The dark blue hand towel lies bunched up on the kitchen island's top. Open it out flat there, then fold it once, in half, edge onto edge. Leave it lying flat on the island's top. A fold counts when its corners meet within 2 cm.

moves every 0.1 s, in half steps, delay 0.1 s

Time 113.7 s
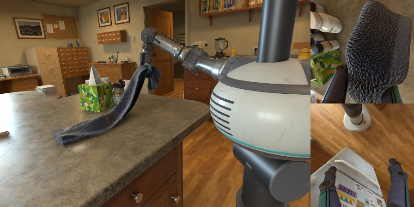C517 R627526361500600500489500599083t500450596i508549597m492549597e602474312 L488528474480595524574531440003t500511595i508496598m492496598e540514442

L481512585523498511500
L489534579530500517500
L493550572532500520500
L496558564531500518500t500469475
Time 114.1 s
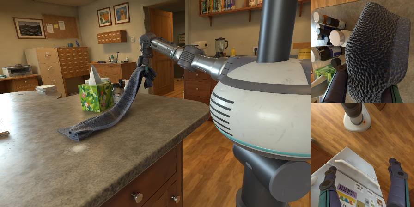C517 R627526362500600500489500599083t500450596i508549597m492549597e602474312 L484534491470586542570550449003t500510595i508495598m492496598e540516442

L500562547519500511500
L505564529506500504500
L507564514498500496500
L511564504492500493500
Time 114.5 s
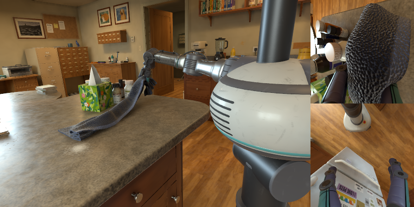C517 R627526362500600500489500599083t500450596i508549597m492549597e602474312 L485548499467581549568556453003t500510594i508495598m492496598e542520444

L512564497489500492500
L513562494490500494500
L511550495493500495500
L507538497493500495500t500470476i500528478m500528478
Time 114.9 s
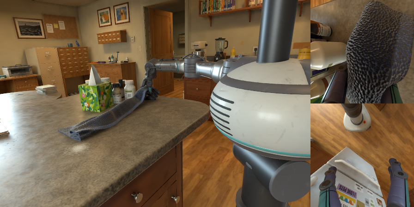C517 R627526362500600500489500599083t500450596i508549597m492549597e602474312 L487561498471586543571549449003t500510594i508495598m492496598e542522444

L503520496t500479487i500517488m500518488
Lt500502500i500493499m500493499
Lt500521502i500474499m500474499
Lt500526502i500472499m500471499
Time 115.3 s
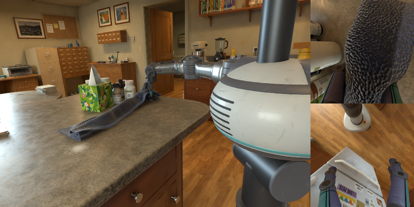C517 R627526362500600500489500599083t500450596i508549597m492549597e602474312 L488564497473587542572547449016t500514595i508487597m492488598e542523443

Lt500523500i500477498
Lt500509499i500490499m500490499
hold
Lt500499500
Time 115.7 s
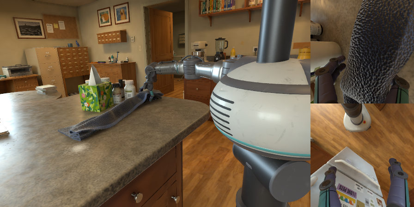C517 R627526362500600500489500599083t500450596i508549597m492549597e602474312 L488563497473587542572547449056t500534596i508467597m492467597e542523443

Li500501500
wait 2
L504486494t500502500i500498500m500498500
L508470489
L515454484
L523446484t500497500i500502500m500501500
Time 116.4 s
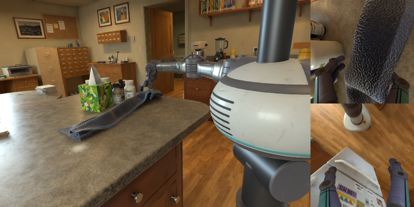C517 R627526362500600500489500599083t500450596i508549597m492549597e602474312 L490558495473587541572547449059t500535596i508466597m492465597e546522445

L544448494499498507500t500494500i500505500m500504500
L564458509496496515500i500506500
L579470522496496520500i500505500m500504500
L579478526496496520500m500504500
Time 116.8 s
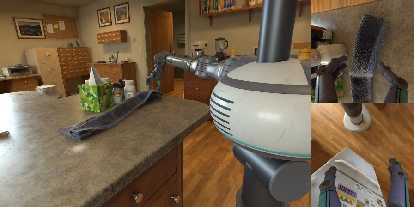C517 R627526362500600500489500599083t500450596i508549597m492549597e602474312 L502549497464585539568553449049t500530596i508471597m492469597e560525446

L567482523494496516500t500499500
L551486518497496512500i500503500
L528494511499498507500t500486498i500512498m500512498
L509498505t500499500i500499500m500501500
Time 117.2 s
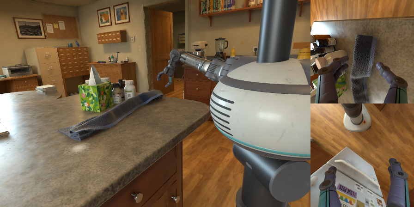C517 R627526362500600500489500599083t500450596i508549597m492549597e602474312 L513546501455582536564558449040t500526596i508476596m492474597e568528446

Li500497500m500498500
L499500498i500494501
hold
Lt500498500i500502500m500502500
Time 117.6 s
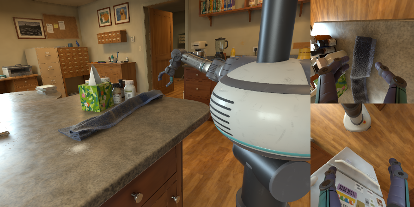C517 R627526361500600500489500599083t500450596i508549597m492549597e602474312 L513546501455582536564558449044t500528596i508473597m492473597e568528446

L503504496504500505500t500498500i500501500m500501500
L506508495510500511500t500489498i500509499m500509499
L512512492514500520500t500499500i500501500m500501500
L514516489518500523500t500497500i500502500m500502500
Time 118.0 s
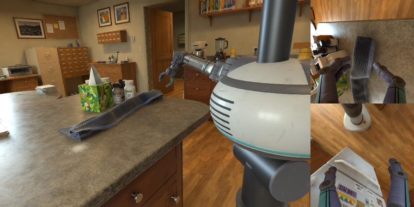C517 R627526362500600500489500599083t500450596i508549597m492549597e602474312 L514548500449575541559566453033t500522595i508478596m492478596e574532444

L515518486518500524500t500501501
L515518486519500526500
L514518489519498526500
L514520489519498526500
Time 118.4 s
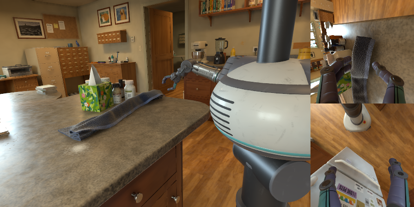C517 R627526361500600500489500599083t500450596i508549597m492549597e602474312 L517551497436558551545581464034t500523596i508477597m492477597e584540439

L514520489520500524500
L514518487518500524500
L512514488515500522500
L509510491511500514500
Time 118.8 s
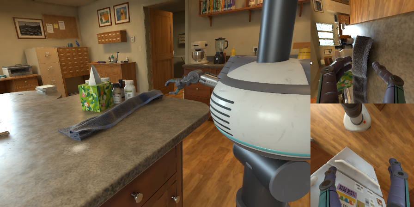C517 R627526361500600500489500599083t500450596i508549597m492549597e602474312 L520555495428539557530592476034t500523596i508477597m492477597e590549432

L505506496508500507500
hold
hold
hold
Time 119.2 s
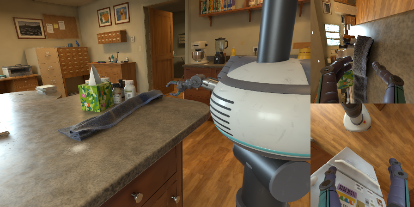C517 R627526361500600500489500599083t500450596i508549597m492549597e602474312 L521556494426534558527594479034t500523596i508477597m492477597e591551430

L495508509496498497500t500496500i500503500m500503500e490498507
L492520520494496492500t500495500i500505500m500505500e483492515
L487530528492494488500t500495500m500505500
L485534534489494487500t500495500i500505500m500505500
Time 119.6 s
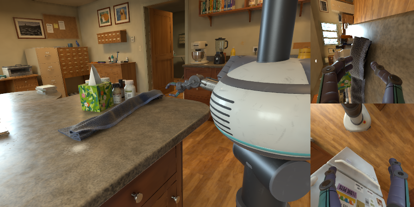C517 R627526361500600500489500599083t500450596i508549597m492549597e602474312 L519560498427540555532592476026t500518596i508481597m492481597e588549433

L483530533490496489500t500496500i500505500m500505500
L479522530494496492500t500497500i500505500m500504500
L476512525t500495498i500503499m500504499
L476506520499500498500t500499500i500501500m500501500
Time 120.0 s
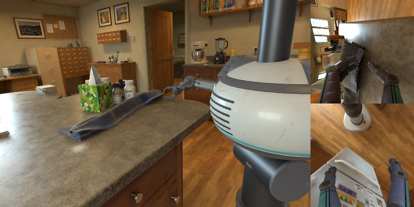C517 R627526362500600500489500599083t500450596i508549597m492549597e602474312 L515565504428547551538588473016t500514596i508486596m492486597e580546438

L480502514i500501500m500501500
L485500510
L492500506
hold
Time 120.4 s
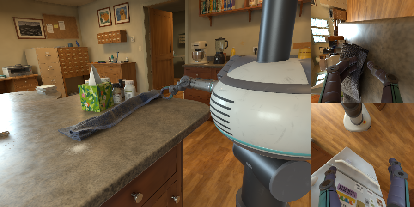C517 R627526361500600500489500599083t500450596i508549597m492549597e602474312 L512565507428547551538588472016t500514596i508487596m492487596e576545440

hold
Lt500498500i500501500m500501500
Lt500495500i500504500m500504500
Lt500495500
Lt500495500i500504500m500504500
Lt500495500i500504500m500504500
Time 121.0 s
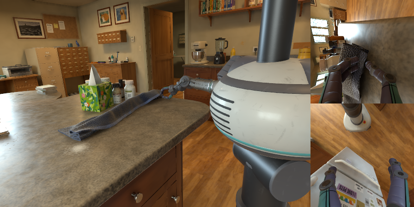C517 R627526362500600500489500599083t500450596i508549597m492549597e602474312 L512565507428547551538588472008t500509596i508490596m492490596e576545440

Lt500495500i500504500m500504500
Lt500495500i500504500m500504500
Lt500495500i500504500m500505500
Lt500494500i500505500m500505500
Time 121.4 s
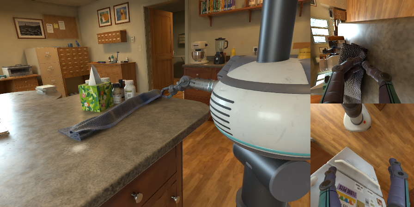C517 R627526362500600500489500599083t500450596i508549597m492549597e602474312 L512565507428547551538588472000t500505597i508494597m492494597e576545440

Lt500494499i500505500m500506500
Lt500495499i500506500m500506500
Li500506499m500506499
Lt500493496i500505497m500506497
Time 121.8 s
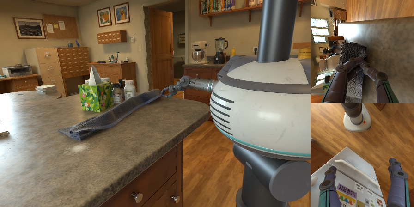C517 R627526361500600500489500599083t500450596i508549597m492549597e602474312 L512565507428547551538588472000t500502597i508497598m492497598e576545440

Lt500485492i500511494m500511494
Lt500480486i500515491m500515490
Lt500480486i500515491m500515490
L501496497499500498500t500484488m500513492
